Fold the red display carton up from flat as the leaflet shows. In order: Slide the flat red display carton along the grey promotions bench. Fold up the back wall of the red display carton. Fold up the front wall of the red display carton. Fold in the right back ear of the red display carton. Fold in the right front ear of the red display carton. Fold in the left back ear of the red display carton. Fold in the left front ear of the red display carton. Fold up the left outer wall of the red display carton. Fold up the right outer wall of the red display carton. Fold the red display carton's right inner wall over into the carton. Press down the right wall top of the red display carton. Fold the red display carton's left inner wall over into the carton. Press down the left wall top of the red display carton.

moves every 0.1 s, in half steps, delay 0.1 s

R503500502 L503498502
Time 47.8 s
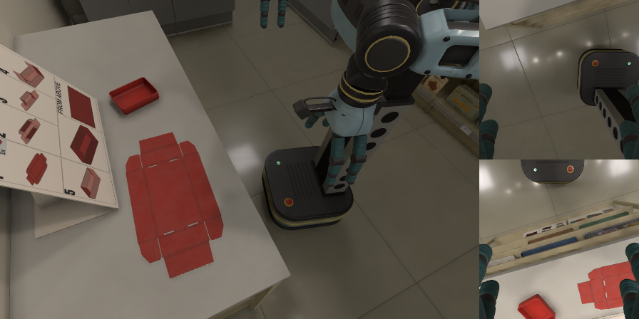C556 R523575407500600500514500401112t519434631i519566631m481566631r481434631e541507481 L551598325499600500486500599112t519566631i519434631m481434631r481566631e625537310

R503494502 L503492502
R503478502e500482500 L502478501e498482499
R500462503e500464500 L500462503e498464499
R500450503e498450499 L500452503e498450499
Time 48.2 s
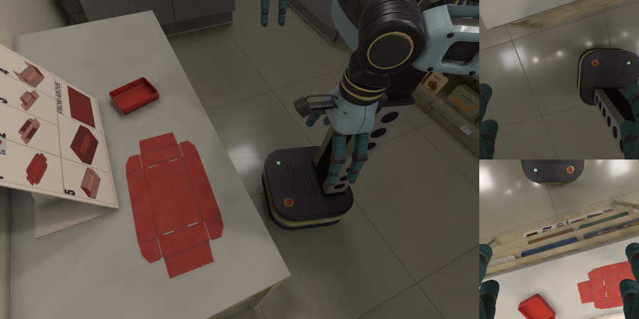C556 R523571407500600500514500401112t519434631i519566631m481566631r481434631e541504481 L551595325499600500486500599112t519566631i519434631m481434631r481566631e625534310

R502454504e498452499 L502454504e498450499
R503468502e498464499 L503466502e498464499
hold
hold
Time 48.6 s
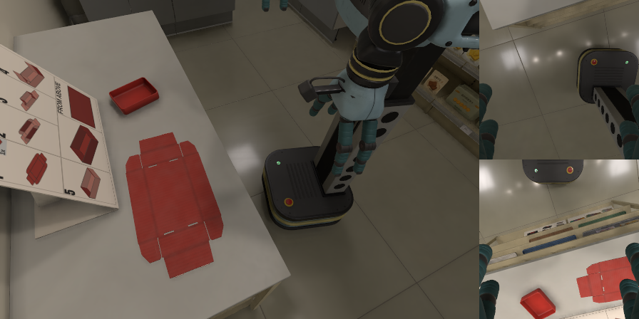C556 R523565407500600500514500401112t519434631i519566631m481566631r481434631e541497481 L551589325499600500486500599112t519566631i519434631m481434631r481566631e625527310

hold
hold
B503502503
R502498504 L502498504 B511507511
B522515523
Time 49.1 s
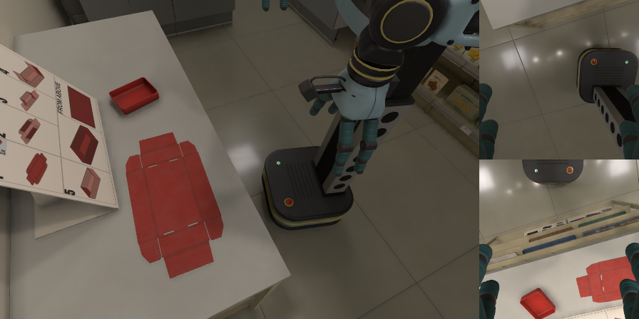C556 R523565406500600500515500401112t519434631i519566631m481566631r481434631e539497478 L551588325499600500486500599112t519566631i519434631m481434631r481566631e625527309

B533523534
B542529542
B547533548
B549536551
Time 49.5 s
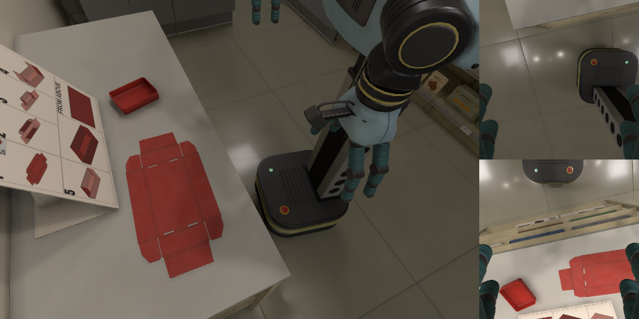C556 R515565389500600500523500403112t519434631i519566631m481566631r481434631e525497463 L550588310499600500477500597112t519566631i519434631m481434631r481566631e624527301

B549535550
B545532546
B538526539
B528520530
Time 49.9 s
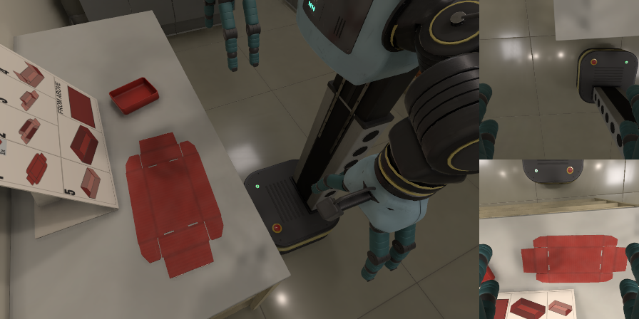C556 R502566352500600501539501408112t519434631i519566631m481566631r481434631e499497427 L549589281499600500461499592112t519566631i519434631m481434631r481566631e626527285

B517512518
hold
hold
hold
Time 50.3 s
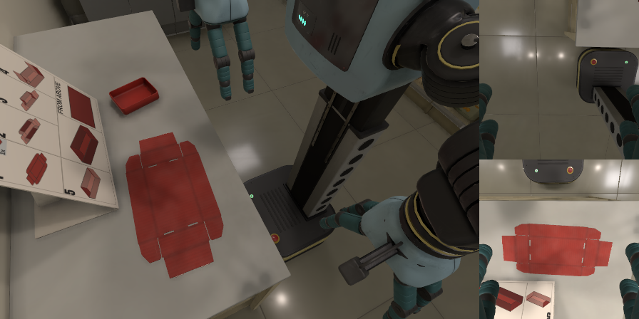C556 R500565343500600501543500410112t519434631i519566631m481566631r481434631e495497420 L551589273499600500457500590112t519566631i519434631m481434631r481566631e627527282

hold
hold
hold
hold
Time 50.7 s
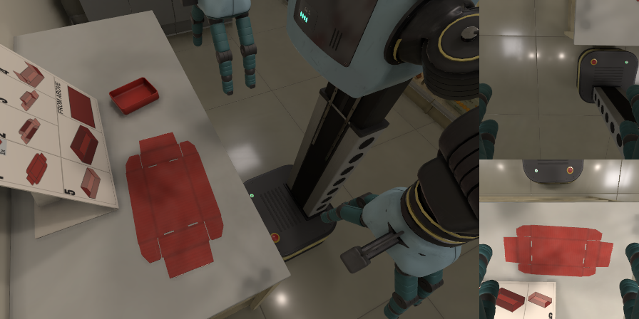C556 R500565344500600501543500410112t519434631i519566631m481566631r481434631e495497419 L551589274499600500457500590112t519566631i519434631m481434631r481566631e626527282

hold
hold
hold
hold
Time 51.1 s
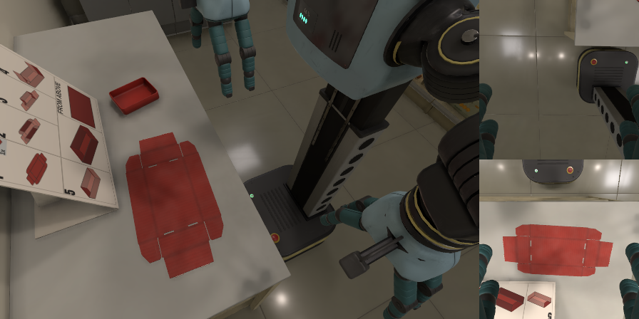C556 R500565344500600500543500410112t519434631i519566631m481566631r481434631e495497420 L551588274499600500457500590112t519566631i519434631m481434631r481566631e626527282

hold
E496502
E476510
E446524
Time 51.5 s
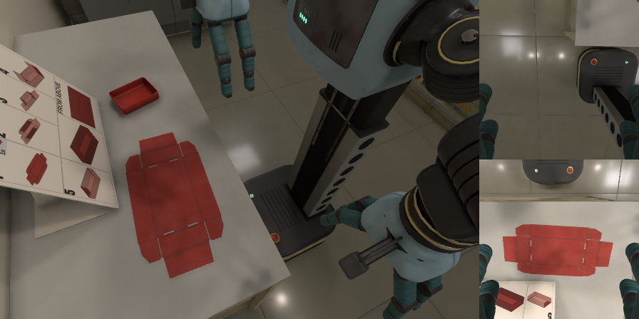C556 R500565343500600501543500410112t519434631i519566631m481566631r481434631e495497420 L551589274499600500457500590112t519566631i519434631m481434631r481566631e626527282

E416537
E401544
E406542
E431531
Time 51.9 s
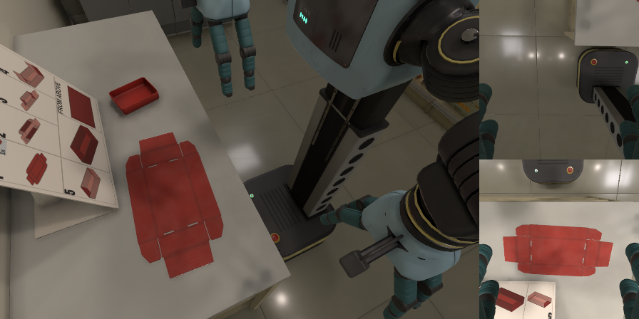C556 R500565344500600500543500410112t519434631i519566631m481566631r481434631e495497420 L551589274499600500457500590112t519566631i519434631m481434631r481566631e626527282

hold
hold
hold
hold
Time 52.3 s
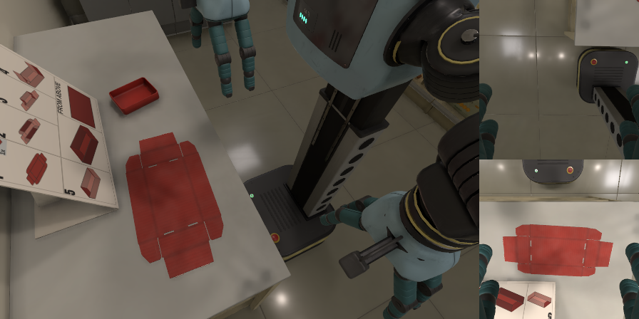C556 R500565344500600500543500410112t519434631i519566631m481566631r481434631e495497420 L551589274499600500457500590112t519566631i519434631m481434631r481566631e626527282

hold
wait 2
R503500503498498499500
R509502500495494496500
R519508491492486488500e492506498
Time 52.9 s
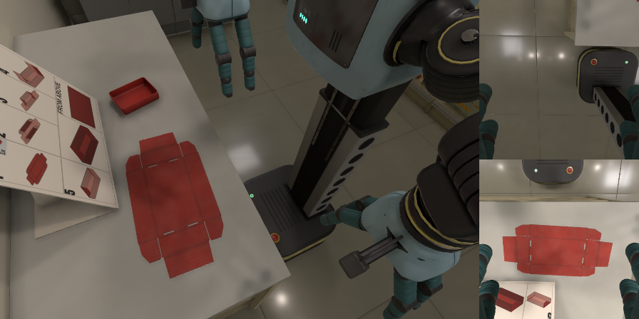C556 R501565343501600500544499410112t519434631i519566631m481566631r481434631e495497420 L551589274499600500457500590112t519566631i519434631m481434631r481566631e626527282

R533514482487478481500e486510496
R546518473478468472500e479516497
R559518463468458465500e471522502
R568512457457452458500e465528504
